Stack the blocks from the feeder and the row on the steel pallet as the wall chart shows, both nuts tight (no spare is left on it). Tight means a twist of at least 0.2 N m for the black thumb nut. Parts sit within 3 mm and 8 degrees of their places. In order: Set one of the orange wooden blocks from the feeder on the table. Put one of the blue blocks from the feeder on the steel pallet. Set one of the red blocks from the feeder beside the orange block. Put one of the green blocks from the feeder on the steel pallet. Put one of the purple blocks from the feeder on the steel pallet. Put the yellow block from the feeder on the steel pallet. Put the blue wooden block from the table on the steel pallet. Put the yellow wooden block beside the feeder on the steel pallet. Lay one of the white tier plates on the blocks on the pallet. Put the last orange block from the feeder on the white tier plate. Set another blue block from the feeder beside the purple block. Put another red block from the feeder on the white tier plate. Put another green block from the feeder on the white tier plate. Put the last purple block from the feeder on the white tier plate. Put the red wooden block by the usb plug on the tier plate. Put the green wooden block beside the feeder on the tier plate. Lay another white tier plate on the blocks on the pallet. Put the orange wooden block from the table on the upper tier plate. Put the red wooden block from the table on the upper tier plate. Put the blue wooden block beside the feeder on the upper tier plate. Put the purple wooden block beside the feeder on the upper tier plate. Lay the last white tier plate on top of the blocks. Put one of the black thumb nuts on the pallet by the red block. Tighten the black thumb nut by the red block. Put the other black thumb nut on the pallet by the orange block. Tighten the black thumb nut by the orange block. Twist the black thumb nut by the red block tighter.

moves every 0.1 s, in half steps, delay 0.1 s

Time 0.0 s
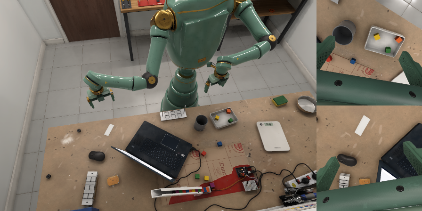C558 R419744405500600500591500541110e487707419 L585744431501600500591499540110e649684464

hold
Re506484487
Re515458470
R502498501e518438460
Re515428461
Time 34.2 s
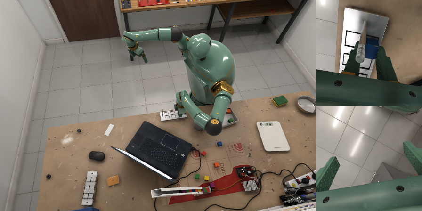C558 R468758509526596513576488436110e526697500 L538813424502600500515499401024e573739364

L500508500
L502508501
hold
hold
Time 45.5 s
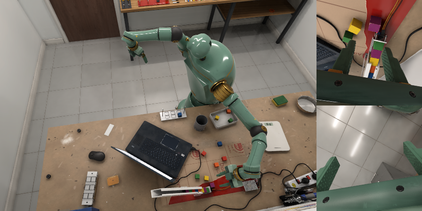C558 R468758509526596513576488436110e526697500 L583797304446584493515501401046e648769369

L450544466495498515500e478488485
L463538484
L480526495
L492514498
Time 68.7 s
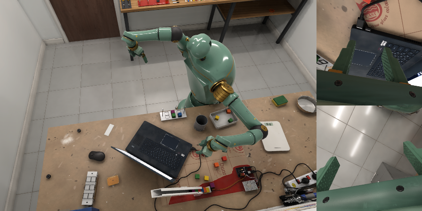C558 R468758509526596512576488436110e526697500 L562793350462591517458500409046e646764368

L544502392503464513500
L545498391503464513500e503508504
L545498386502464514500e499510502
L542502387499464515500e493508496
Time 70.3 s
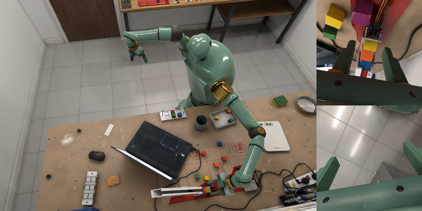C558 R468758509526596513576488436110e526697500 L573806297439578490515499401046e642764365

L479524494
L479526494
L484520496
L493510496
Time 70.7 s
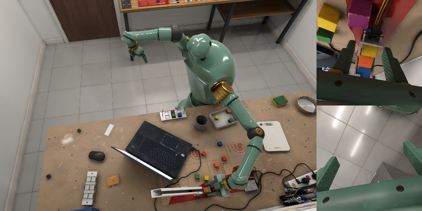C558 R468758509526596513576488436110e526697500 L569811296439579491515500401046e639763364

L498502499
hold
L502498501500500500460
L500498500500500500460
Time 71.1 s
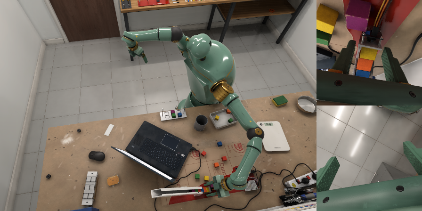C558 R468758509526596513576488436110e526697500 L568812296439578490515499401040e638762363

L499498502500500500475
hold
hold
hold
L504492500500500496500
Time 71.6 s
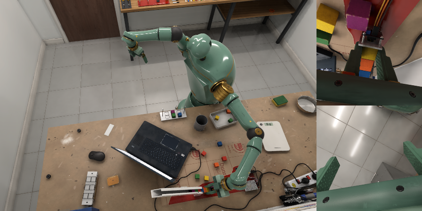C558 R468758509526596513576488436110e526697500 L568812296439579490515500401024e638762363

L508484502501500485500
L506484501505500462500
L502488501510500440500
L497492501509500428500
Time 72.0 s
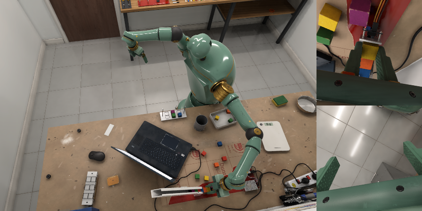C558 R468758509526596513576488436110e526697500 L569810296454589493514500401024e635760361

L499494502508500426500
L502494501510500427500
L503492499510500431500
L513482502505500453500
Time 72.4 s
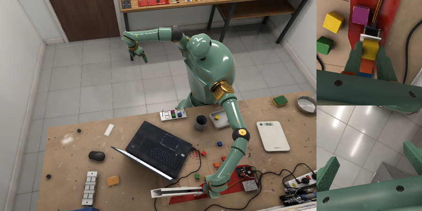C558 R468758509526596513576488436110e526697500 L569808296504600500514500401024e612751356

L524468505
L535456506498500508500
L532456507498500521500
L521474503498500517500
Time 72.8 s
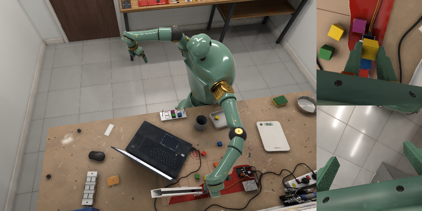C558 R468758509526596513576488436110e526697500 L575802297513599501514499401024e606748355

hold
hold
L499498502
L500494504500502500500
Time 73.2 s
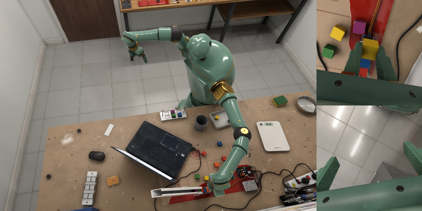C558 R468758509526596513576488436110e525697500 L576800297508600500514499401024e613748356

L496476513500512500500
L488458530500526500500
L473454558502544501500
L463464584502560501500
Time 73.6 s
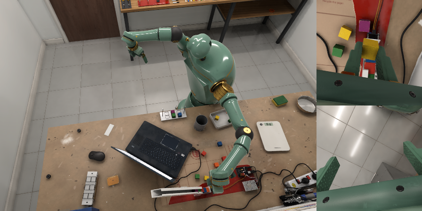C558 R468758509526596513576488436110e526697500 L574794301508600499501499400024e615748356

L456478594502568501500
L454490598502568501500
L452498601504568502500
L454502607504570502500
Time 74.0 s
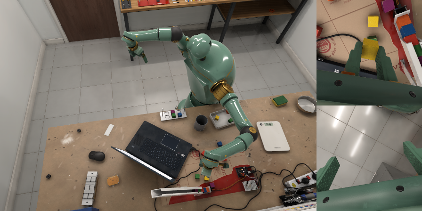C558 R468758509526596513576488436110e526697500 L564790320506600495454498411024e622750357

L453502608504570502500
L455502609504568502500
L452502610504570500500
L451500608504570500500e473478496
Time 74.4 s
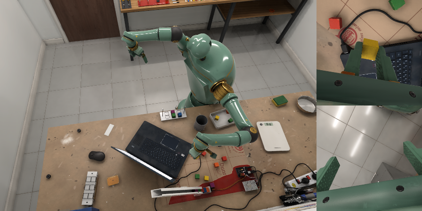C558 R468758509526596513576488436110e526697500 L554790343502600494417498444024e623751358

L452502606504568500500e465476498
L452502606504568502500e456476498
L452504606504568500500e448476497
L452502606504570500500
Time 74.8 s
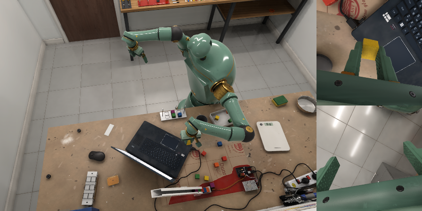C558 R468758509526596513576488436110e525697500 L544791365499600495400499492024e616746357

L454502607504570500500
L455502605504570500500
L453502604504568500500
L451502608503570499500
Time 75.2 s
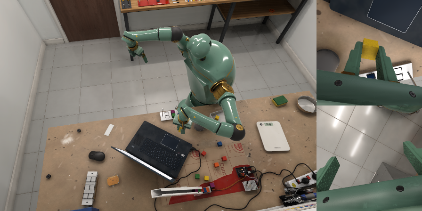C558 R468758509526596513576488436110e526697500 L534791387499600497409500541024e602741357

L453502608503570499500
L454506607504568500500e404488528
L453512604504568500500
L452520601503568499500
